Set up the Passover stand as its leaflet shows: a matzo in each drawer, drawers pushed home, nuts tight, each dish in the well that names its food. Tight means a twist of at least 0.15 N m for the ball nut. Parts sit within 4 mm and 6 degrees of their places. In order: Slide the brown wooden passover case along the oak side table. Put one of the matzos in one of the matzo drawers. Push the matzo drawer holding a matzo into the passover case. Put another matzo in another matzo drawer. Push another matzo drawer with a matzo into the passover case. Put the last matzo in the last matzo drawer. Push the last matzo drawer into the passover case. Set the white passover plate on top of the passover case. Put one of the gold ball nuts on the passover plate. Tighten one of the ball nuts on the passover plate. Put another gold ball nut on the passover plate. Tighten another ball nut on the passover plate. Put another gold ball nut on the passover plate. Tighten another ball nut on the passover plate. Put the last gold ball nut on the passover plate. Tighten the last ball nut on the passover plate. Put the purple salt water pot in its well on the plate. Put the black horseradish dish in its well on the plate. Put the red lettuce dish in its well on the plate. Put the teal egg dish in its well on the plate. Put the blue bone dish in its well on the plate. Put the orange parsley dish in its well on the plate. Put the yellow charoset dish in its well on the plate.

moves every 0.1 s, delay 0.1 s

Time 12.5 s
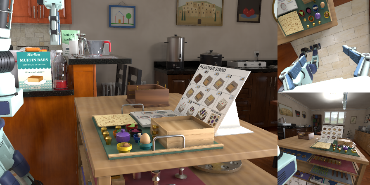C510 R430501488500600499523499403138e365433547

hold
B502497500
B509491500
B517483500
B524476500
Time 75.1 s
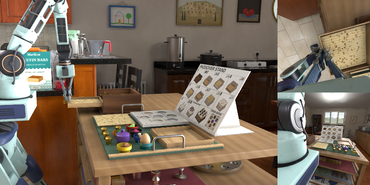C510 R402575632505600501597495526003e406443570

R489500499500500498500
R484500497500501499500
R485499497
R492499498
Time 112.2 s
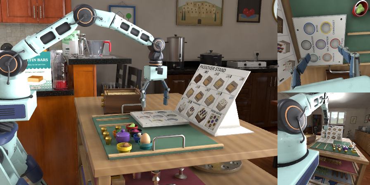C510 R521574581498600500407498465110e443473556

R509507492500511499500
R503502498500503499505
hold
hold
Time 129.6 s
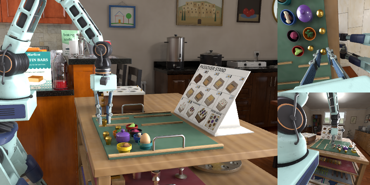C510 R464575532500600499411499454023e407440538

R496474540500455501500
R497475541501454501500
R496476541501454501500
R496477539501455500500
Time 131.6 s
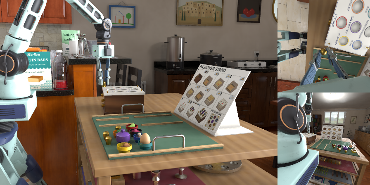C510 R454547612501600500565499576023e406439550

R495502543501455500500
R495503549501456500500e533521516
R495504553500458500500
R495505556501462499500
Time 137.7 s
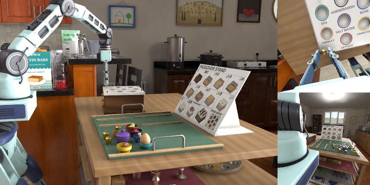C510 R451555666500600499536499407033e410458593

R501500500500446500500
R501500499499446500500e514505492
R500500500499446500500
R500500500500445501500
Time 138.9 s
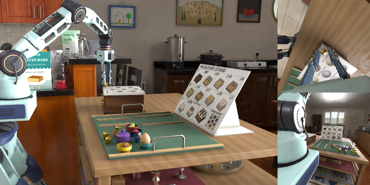C510 R451556667500600500532499595033e425465586

R500500500500446500500
R500499500501447500500e512508493
R499500500500446500500
R500500499500449500500
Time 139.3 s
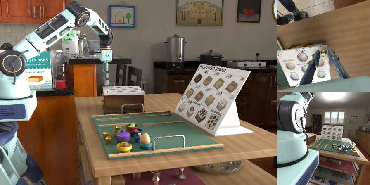C510 R451555667500600501462499592033e428467584

R500500500500469500500
R500500500500489500500
R500500500
R499500500500500500500
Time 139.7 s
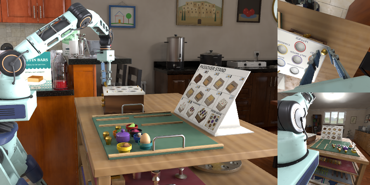C510 R451555666500600501430499571033e431469582

R500500500500500500467
hold
R500500500
hold
R501500499500504500500
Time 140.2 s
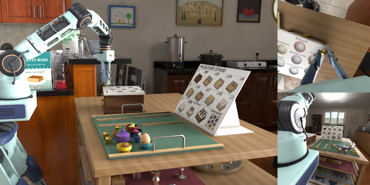C510 R451555667500600501430499571024e431469582

R501500499500523500500
R500500499500543500500
R500500499500553500500
R501500499500555500500e492493504
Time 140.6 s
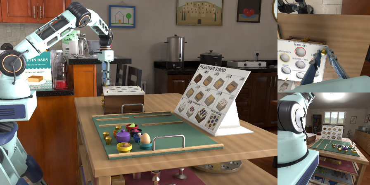C510 R451555667500600501456499590024e429468583

R501500499499555500500
R501500499499554500500
R501500499499555500500
R501500499499555500500
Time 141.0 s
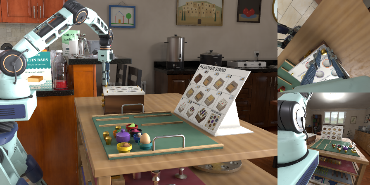C510 R451555667500600501536499593023e425465585

R501500499499555500500
R501500499499554500500
R501499499499554500500
R501499500499554499500
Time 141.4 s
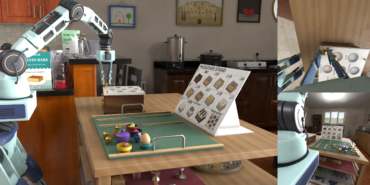C510 R451555667500600501593500537023e420462588

R501499499499554499500
R501499499500554500500
R501500499500554499500
R501500499500554499500
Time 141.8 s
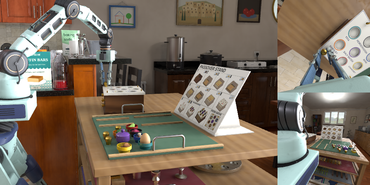C510 R451556667500600500591500458023e415460591

R501500499499553500500
R501500500499555500500e492499506
R501500500499554499500
R501499500500554499500
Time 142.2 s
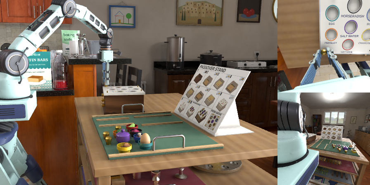C510 R451556667499600499531499405023e411459594

R501499499500554499500
R501500499500555499500
R501500499499554500500
R501500499499554500500
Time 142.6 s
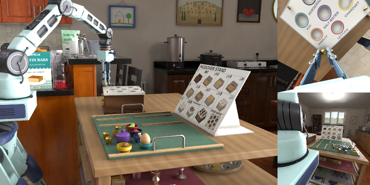C510 R451556667499600500452499412023e406458596

R501499499499554499500
R501499499499551499500
R501499499500532499500
R501499499500507499514
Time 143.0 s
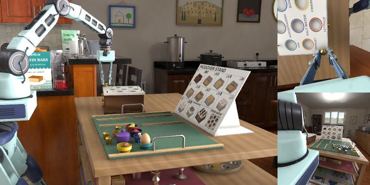C510 R451556667499600500402499479023e401458600

R501499499500479500509
R501499499500457500500
R500500500500448500500
R499501501500446500500
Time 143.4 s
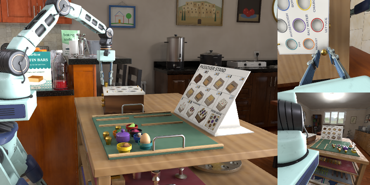C510 R451555666499600500412499452033e403458599

R499500501500445500500
R500500500500447500500
R500500500500447500500
R500500500500447500500
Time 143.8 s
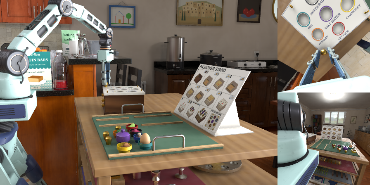C510 R451555666500600499475499403033e407458596

R500500500500446500500
R500500500500447500500
R500500500500446500500e514504491
R500500500500446500500
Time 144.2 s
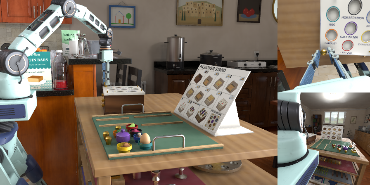C510 R451555666501600499560499420033e413459592

R500500500500446501500
R499500500500446501500
R500500500500446500500
R500500500500447500500
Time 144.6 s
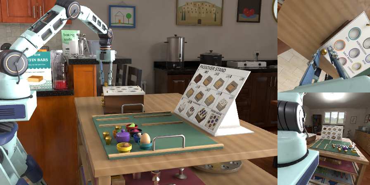C510 R451555666501600500598499480033e417460590

R500501500500447500500
R500501500500447500500
R500500500500446500500
R500500500500447500500
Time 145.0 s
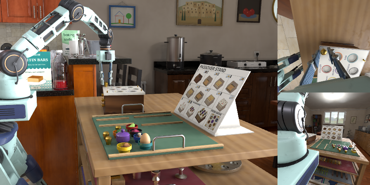C510 R451555667501600500576499565033e422463587

R500500500500447500500
R500500500500447500500
R500500499500446501500
R500500499500447501500e513510493
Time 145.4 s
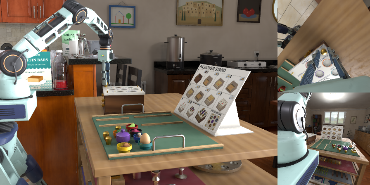C510 R451555667500600501506499600033e427466584

R500500500500447500500
R499501500500450500500
R499500501500469500500
R500500500500489500500
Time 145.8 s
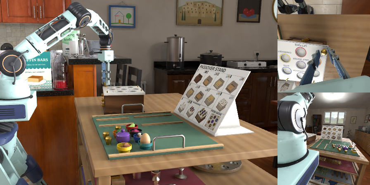C510 R451556667499600500437499577033e431469583

hold
hold
R500500500500500500467
hold
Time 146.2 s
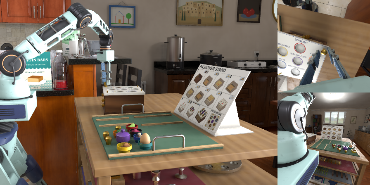C510 R451555667499600500434499575032e431469583

hold
hold
R501500499500513500500
R501500499500534500500
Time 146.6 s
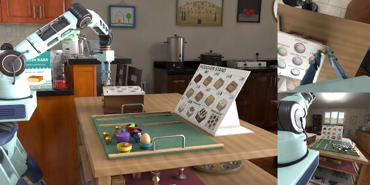C510 R451555667499600501435499576024e431469583

R501500499500549500500
R501500499500553500500
R501500499500554500500
R501500499499554500500e492494505
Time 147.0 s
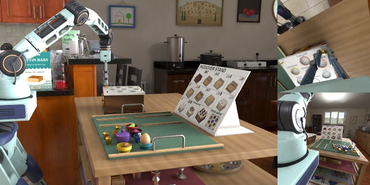C510 R451556667500600501500499600024e427466584

R501500499499554499500
R502500499499555499500
R502500499499555500500
R502500499500554500500
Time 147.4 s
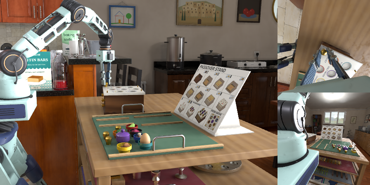C510 R451556667501600501573499568024e423463586

R501500499499553500500
R501500499499554500500
R501500499499555500500
R501500499499554500500
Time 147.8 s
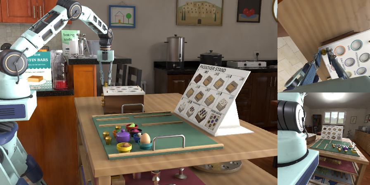C510 R451556667500600500600500494024e418461589

R501500499499553500500
R501500499500554499500
R501500499500554499500
R501500499499554500500
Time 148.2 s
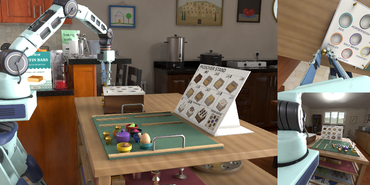C510 R451556667500600500565500424024e413459592

R501499499499554500500
R500499499499553499500e491498505
R500499499499553499500
R500500499500554500500
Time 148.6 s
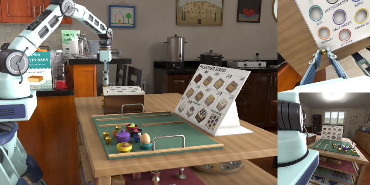C510 R451556667499600499479499402024e408458595

R500500499500554500500
R500500499499554500500
R500500499499554500500
R500500499499553500500
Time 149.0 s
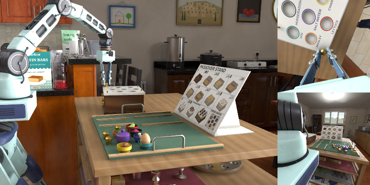C510 R451556667499600500415499448024e403458598

R500499500499542500500
R500499500499520499500
R501499499500492500514
R501500499500466500509
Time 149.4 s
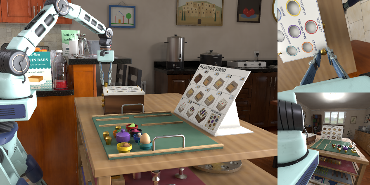C510 R451556667499600500402499481024e401458600

R501500499500450500500
R499500501500445500500
R500500500500444500500
R500500500500444500500
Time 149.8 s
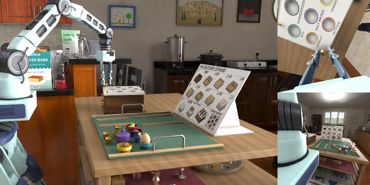C510 R451555666499600499449499414033e406458597

R500500500500445500500
R500500501500445500500
R500500501500444501500
R500500500500445501500
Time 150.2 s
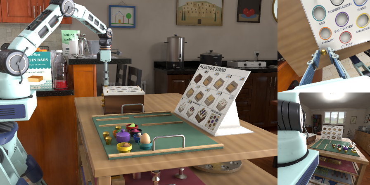C510 R451556666500600499520499402033e409458594

R500500500500445500500
R500500500500445500500
R500500500500445500500e514504491
R500500500500445500500
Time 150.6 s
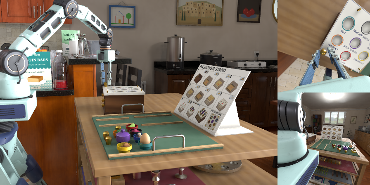C510 R451556666501600499591499458033e415460591

R500500499500445500500
R500500500500444501500
R500500500500445501500
R500500501500445500500
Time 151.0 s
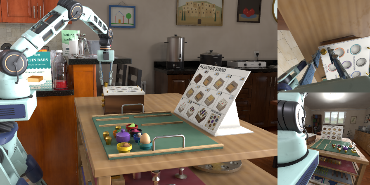C510 R451555666501600500592500540033e421462588

R499500501500445500500
R500500500500445500500
R501500500500445500500
R500500500500445500500
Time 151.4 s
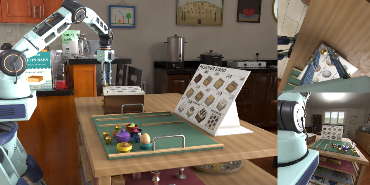C510 R451555667501600501542499591033e424464586

R499500500500444500500
R500500500500444500500
R500500500500445501500e513512494
R500500500500445501500
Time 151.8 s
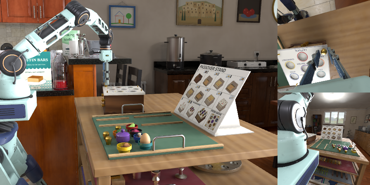C510 R451555667500600500451499587033e430468583

R501500500500457500500
R500500500500479500500
hold
hold
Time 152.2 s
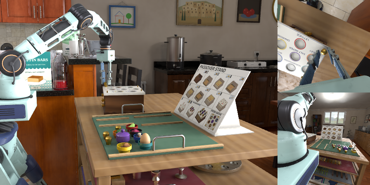C510 R451555667499600500421499562033e432471582

hold
R500500500500500500467
hold
hold
hold
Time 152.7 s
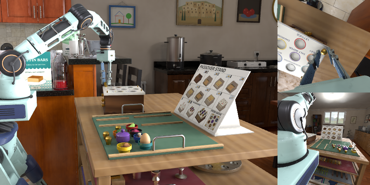C510 R451555667499600500421499562024e432471582

hold
hold
R501500499500513500500
R501500499500535499500
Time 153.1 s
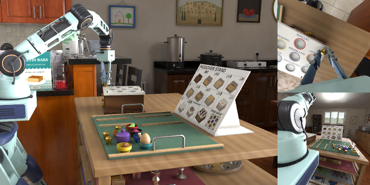C510 R451555667499600500421499562023e432471582

R501500499500550499500
R501500499500555500500
R501500499500556500500
R501500499499556500500e491493505
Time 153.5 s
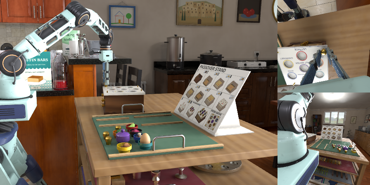C510 R451555667499600501485499599023e427466584

R501500499499556499500
R501500499499555499500
R501500499499556500500
R501500499500556500500
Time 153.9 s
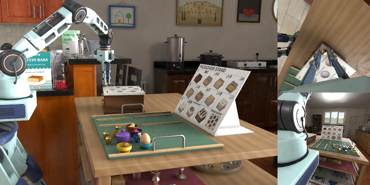C510 R451555667500600501562499578023e423463587

R501500500500557500500
R501500500499557500500
R501500500499556500500
R501500500499555499500
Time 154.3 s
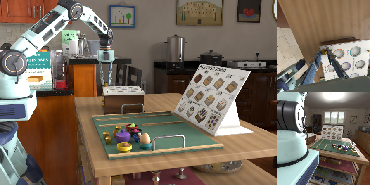C510 R451555666500600500599500515023e419461589

R501500500500556499500
R501500500500555499500
R501500500500556499500
R502500500500556500500e492499505
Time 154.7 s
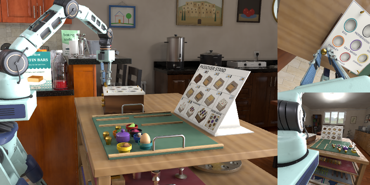C510 R451555666500600499571499430023e412459592

R502500500499555500500
R501500500499556499500
R501500500500553499500
R500500500500546500500
